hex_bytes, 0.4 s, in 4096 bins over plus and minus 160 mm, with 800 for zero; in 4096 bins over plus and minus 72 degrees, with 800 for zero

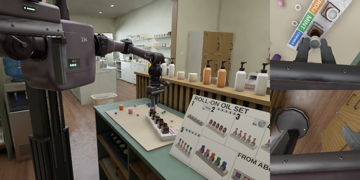R -166 51 267, 0 100 0, -43 0 -90, 110. L 121 338 1040, 0 100 0, -75 0 -66, 22. Base. Camera 478, 0 23 97, 100 1 0

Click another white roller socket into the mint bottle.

8008008008008008000007F97FD97C800800800E2B800800800
